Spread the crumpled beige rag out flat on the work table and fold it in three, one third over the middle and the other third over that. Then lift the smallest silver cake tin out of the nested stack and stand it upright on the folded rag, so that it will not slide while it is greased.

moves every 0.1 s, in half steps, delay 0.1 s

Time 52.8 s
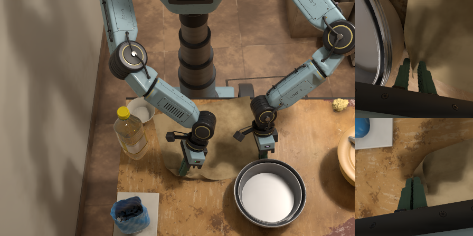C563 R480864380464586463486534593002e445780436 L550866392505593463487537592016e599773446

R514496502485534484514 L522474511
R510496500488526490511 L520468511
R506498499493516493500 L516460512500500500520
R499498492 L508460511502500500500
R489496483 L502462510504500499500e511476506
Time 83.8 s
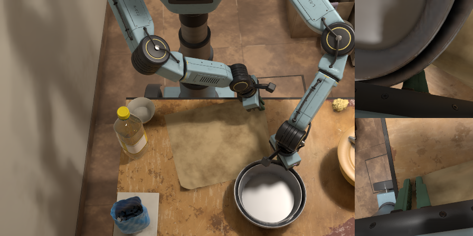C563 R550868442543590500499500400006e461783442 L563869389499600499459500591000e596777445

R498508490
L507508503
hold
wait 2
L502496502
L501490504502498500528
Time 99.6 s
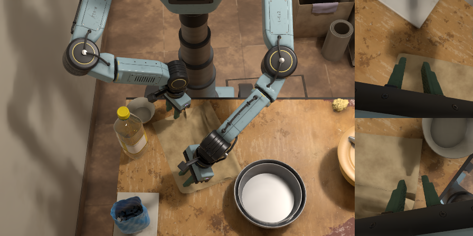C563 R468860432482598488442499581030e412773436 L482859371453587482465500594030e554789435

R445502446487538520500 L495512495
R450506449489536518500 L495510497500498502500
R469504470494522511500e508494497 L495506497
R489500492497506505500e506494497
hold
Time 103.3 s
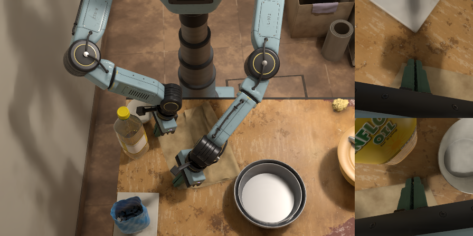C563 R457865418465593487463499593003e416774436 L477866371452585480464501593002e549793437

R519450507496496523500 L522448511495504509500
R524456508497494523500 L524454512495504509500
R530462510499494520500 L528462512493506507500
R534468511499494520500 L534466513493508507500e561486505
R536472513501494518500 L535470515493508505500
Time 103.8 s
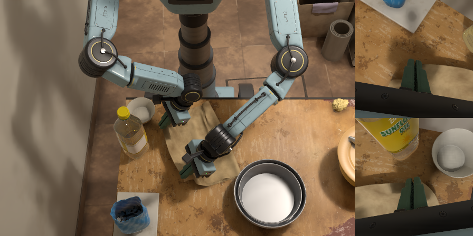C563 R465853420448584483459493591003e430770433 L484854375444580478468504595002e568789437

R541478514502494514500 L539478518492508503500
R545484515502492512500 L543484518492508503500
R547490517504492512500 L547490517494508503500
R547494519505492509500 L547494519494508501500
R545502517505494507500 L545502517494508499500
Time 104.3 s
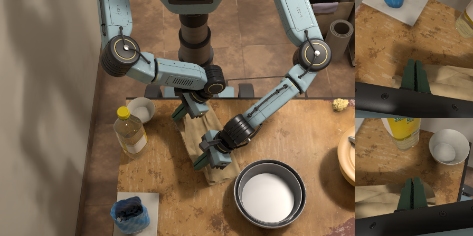C563 R477848424439577481455486588003e446771434 L496849380440577477475509596002e583788441

R543510518505494505500 L543510516494508499500
R541516516505494503500 L541516514496506501500
R539518516502494502500 L540518512496506501500
R533518515502494502500 L534518511496506499500
R528520514502496502500 L530518510e520498513
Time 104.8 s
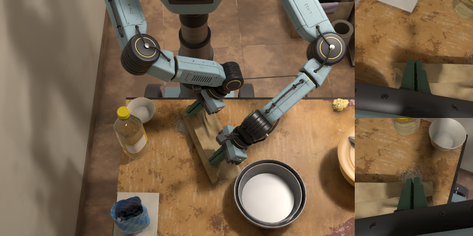C563 R488852429437575480450480585003e458776438 L508852384439576477481514597002e592790447

R524520512502496502500 L528522508498502498500
R524518510 L525520506
R515512506 L515512504498502500500
hold
hold
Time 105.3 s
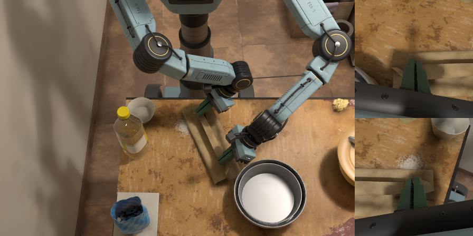C563 R494856432436574480449479583003e463779441 L513856386439576477483516597002e595790449

R498500500502500500500
hold
hold
R470482487 L468480491
R440464469 L432462482
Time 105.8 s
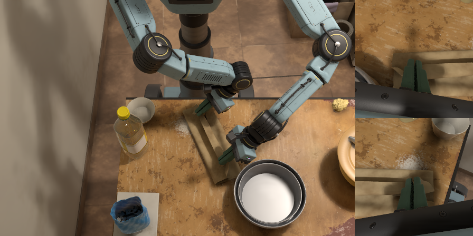C563 R493856431436575480449478583003e460777440 L513856386439576477483516597002e593790448

R423466459 L415464477
R434476466 L427476483
R500488498 L498488502
R568500532500500500525 L572500521500500500526e559488527
R599520549 L606520528e576494543
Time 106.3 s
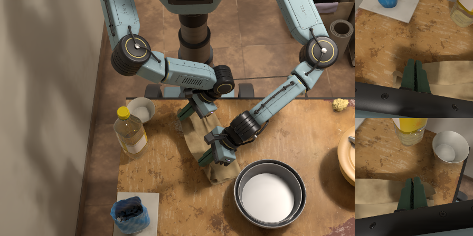C563 R483849426437575480449478583005e455773437 L502849383440576477483516597005e590788445

R589534549500500500500 L599536523500500500500e561504543
R554526532503500491500 L561530515503500491500
R525506516505500481500 L527506504507500483500
R509482507508500474500 L508480501510500474500
R502462502510500470500 L504462501511500470500
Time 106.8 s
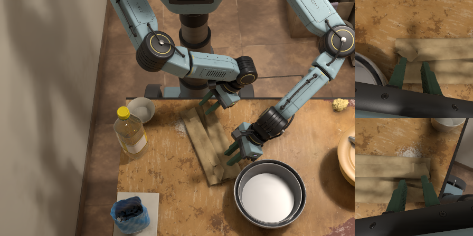C563 R499853435443581483447480582028e462776440 L520853387446582480485514598028e597784448

R502460502509500468500 L502460502511500470500
R500470500508500472500 L500470502510500472500
R500484500505500483500 L500484500505500483500
R500496500 L502496498503500493500
L502500500
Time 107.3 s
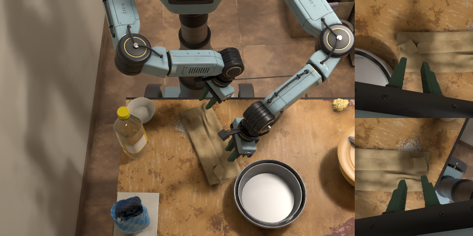C563 R499846435463592488443488581028e449771435 L520846387466593487487509599028e593777443

hold
R498502500502496500532 L496500499500500500472
R493508497515472490500 L483508497503496493500
R487516494525446480500 L470518492506492489500
R481520493529434475500 L462522488508490487500
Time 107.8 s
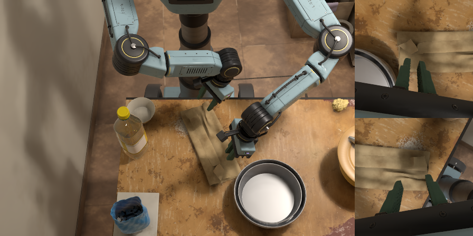C563 R499847435470595490431485571057e443771434 L518847387469594488485508599000e587778440

R481520495526432474500 L462522490510488484500
R483518495522432472500 L464522491508488485500
R483516495518432473500 L464522489508490487500
R483516495511430470500 L464522489508490487500
R483518495509430468500 L464522491508488485500
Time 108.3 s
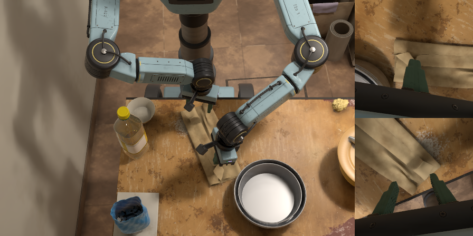C563 R494852433498600501401498511060e422773434 L508853383483598494476502597000e569780434

R483518493505436469500 L466522491506490485500
R485520494502446471500 L470524492506492487500
R491526497501466478500 L483530497504494489500
R498532498503486483500 L494534499503498491500
R500536500504496487500 L500536500503500491500
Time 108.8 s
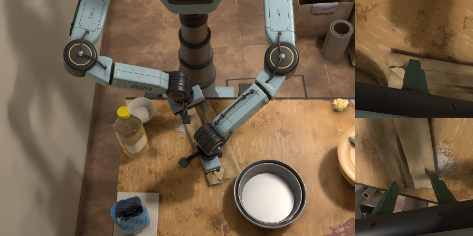C563 R490857432521598508408522466060e410777438 L501859381495600498469500595000e554782432

R500534500504500489500 L502536500503500491500
R500520500503500493500 L500522500
R500506500
hold
hold
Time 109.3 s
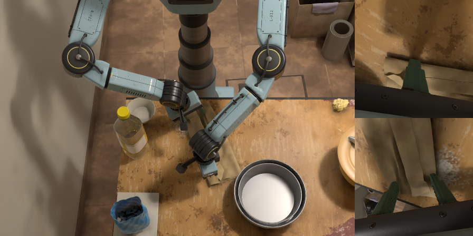C563 R490864432528595512411531465060e408783440 L501866382500600500469500595000e547785434

hold
R515498506500500498500 L515500504e522492499
R530496511 L532498509e542490495
R530490511 L534496511
R522484509 L526492510
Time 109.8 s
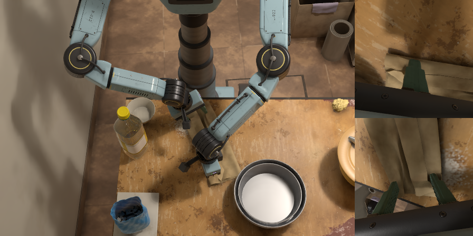C563 R494863433529595512412531465060e411783439 L505866383500600500469500595000e554784433

R519482507 L524488508
R524482508 L526488508
R530486511 L532492511
R532492513 L536496513
R537498515 L539500514
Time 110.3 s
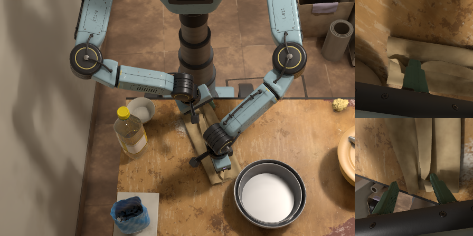C563 R500859436529595511411531465060e414782438 L512863386500600500469500595000e562782433

R539500514 L539504516
R539498514 L541504516500500500500
R534492513498500500500 L536496513498500502520
R522476509497500505500 L523474506497500507500e544480507
R509460505497500507500 L509450503496500513500e546470507
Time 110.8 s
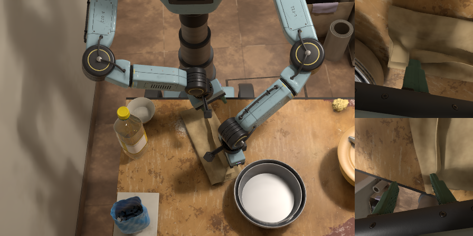C563 R511858440528595511411530465060e425782436 L523863390498600499469500595004e577780436

R502452502497500509500 L502438500494500515500
R498454500497500509500 L500440500494500515500
R498472500 L500462500
L498488500499500504500
hold
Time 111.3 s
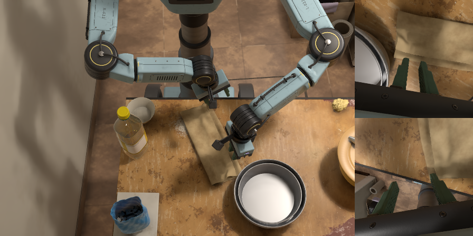C563 R511847440523597508410524465060e426776434 L523850390487599495469501595020e586775438

R500500500
R494498501 L506500499500502498496
R460486506499502504500 L521492495495508495500
R423476512497502507500 L539484488491516491500
R407472517497502507500 L544480485488520490500
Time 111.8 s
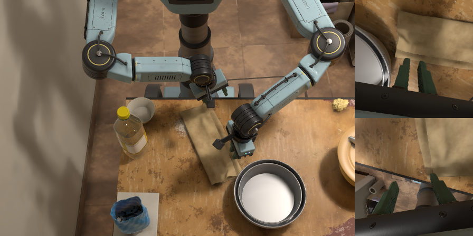C563 R505845441521597507409522465060e419773435 L526848389489599492473504596016e588774439

R405470517497502509500 L546478485488520488500
R405470517497502509500 L546480485490518487500
R405472515497502509500 L546482485490518489500
R405474515497504509500e424466530 L545490487493518491500
R405478517498502510500e424466534 L543496487495514491500
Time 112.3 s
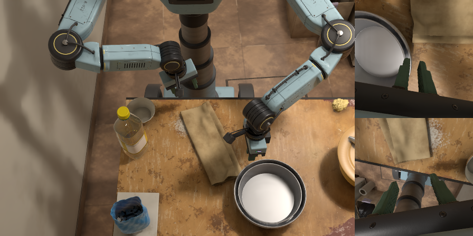C563 R479837445515599504407515467060e397764441 L539843385497599484492516598016e595769442

R403482515497502509500e424472544 L540504486495510493500
R403484515497502509500e421474551 L536512486497508496500
R401486515497502509500 L534518487500508498500e509502507
R409488516497502509500 L530518487e505498503
R445492509499502506500 L517510491500502500500
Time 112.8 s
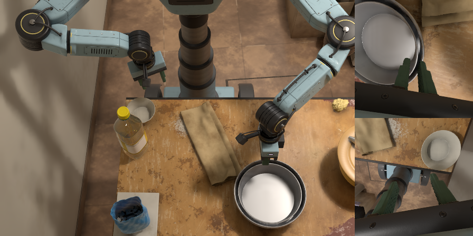C563 R452832449507600500405507468060e375757456 L550846382500598482502518598016e597769444

L506506499
hold
hold
hold
L498504498
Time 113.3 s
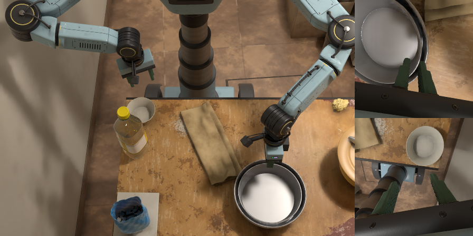C563 R448832450505600500405505469060e374756457 L551847381500598482503518598016e598770444

L499510496
L500512498
L500512498
L500512498
L500510498
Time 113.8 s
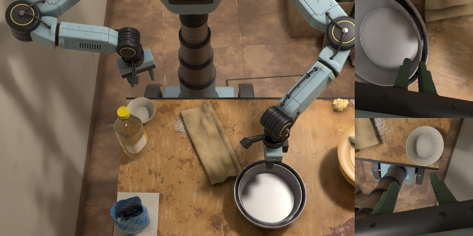C563 R448832450505600500405505469060e374756457 L551849380500598482503518598016e597771444

L502510498
L502510498
L500508498
L498508498
L500508498
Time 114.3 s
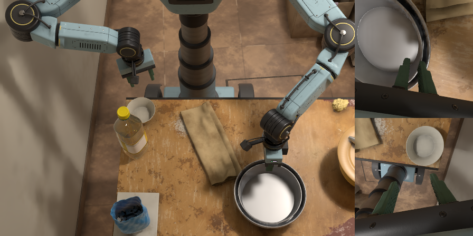C563 R448832450505600500405505469060e374756457 L551852380500598482503518598016e596772443

L500500500
hold
hold
hold
hold
hold
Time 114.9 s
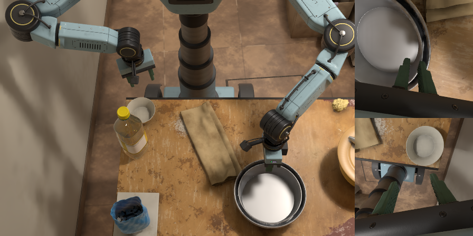C563 R448832450505600500405505469060e374756457 L551852380500598482503518598016e596773443

hold
L499502494
L500502488
L500502486
L500500486
L500498490
L499494496
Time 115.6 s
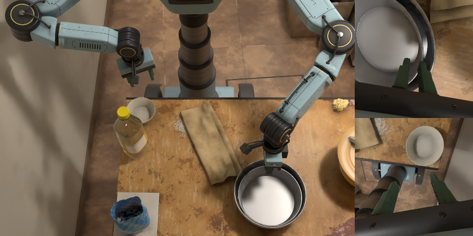C563 R448832450505600500405505469060e374756457 L551852377500598482503518598016e594773442

L500494510
L501496522
L503500518
L501500506
hold
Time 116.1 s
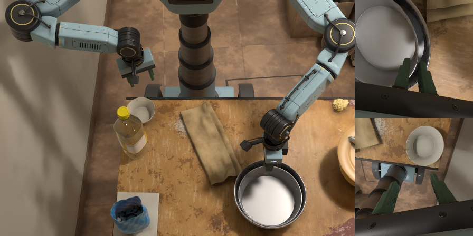C563 R448832450505600500405505469060e374756457 L551851380500598481503519598016e596772443

hold
hold
L500504500
L500510498
L500512498
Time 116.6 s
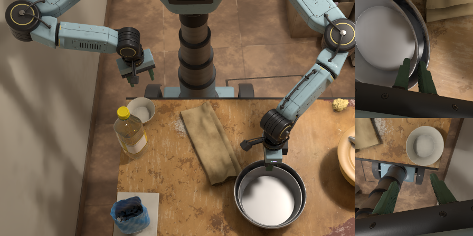C563 R448832450505600500405505469060e374756457 L551852380500598481503519598016e596773443

L500512498
L500512498
L500512498
L500510498
L500510498
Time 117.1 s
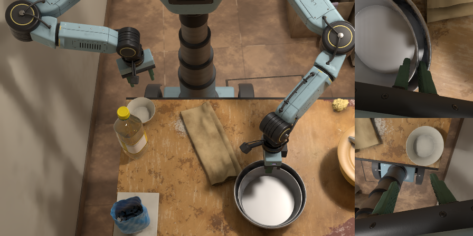C563 R448832450505600500405505469060e374756457 L551855379500598482503518598016e595774443

L500512498
L500512498
L500512498
L500508498
L500500500
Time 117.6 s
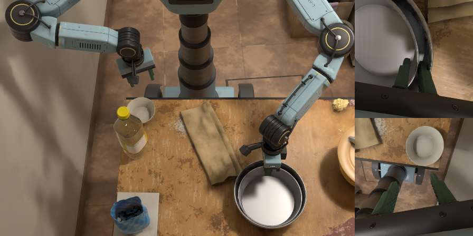C563 R448832450505600500405505469060e374756457 L551858379500598482503518598016e593776443

hold
hold
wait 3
L500500500500500500484
hold
hold
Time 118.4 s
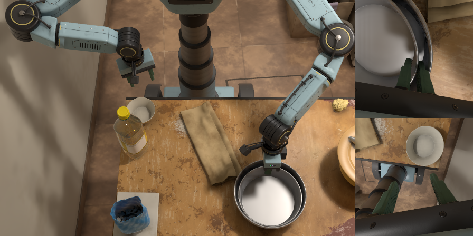C563 R448832450505600500405505469060e374756457 L551858379500598481503519598005e594776443

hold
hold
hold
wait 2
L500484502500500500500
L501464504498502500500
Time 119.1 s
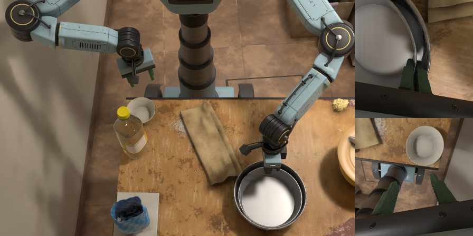C563 R448832450505600500405505469060e374756457 L551857379500598481503519598004e594775443

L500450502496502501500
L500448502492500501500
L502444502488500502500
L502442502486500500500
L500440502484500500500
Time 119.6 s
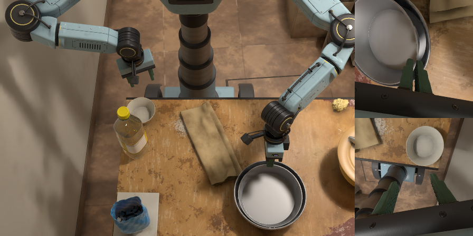C563 R448832450505600500405505469060e374756457 L551842379499596472503528596006e601769446

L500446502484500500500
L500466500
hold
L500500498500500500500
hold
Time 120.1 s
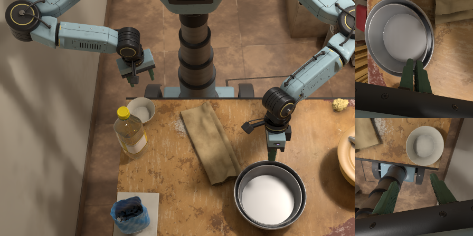C563 R448832450505600500405505469060e374756457 L551834380499594465503535594000e604766449

L500506502502500500516
L499536506512500500500e484504486
L499566508524498498500e468518477
L499570504522498499500e469528481
L498558502514500500500e476526488
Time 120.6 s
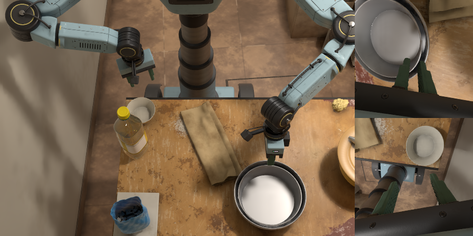C563 R448832450505600500405505469060e374756457 L551845381500597478502523597016e599770445

L500532500
L500510500502500500500
hold
hold
hold
L502502498
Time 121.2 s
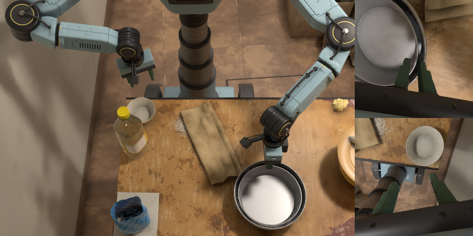C563 R448832450505600500405505469060e374756457 L551850381500598481503519598016e597772444

L501506494
L499510494
L499512496
L500512498
L500510498
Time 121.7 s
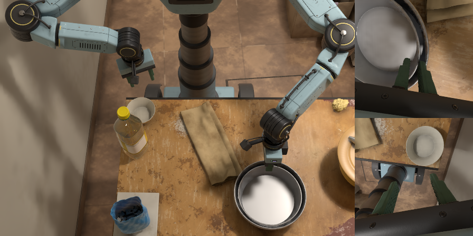C563 R448832450505600500405505469060e374756457 L551852380500598480503520598016e596773444

L500510498
L500500500
hold
hold
hold
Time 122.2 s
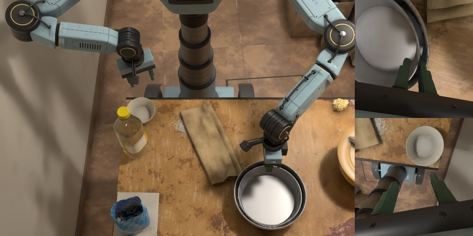C563 R448832450505600500405505469060e374756457 L551852380500598480503520598016e596773444

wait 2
L499502496
L499502492
L500502490
L500502490
L501498492
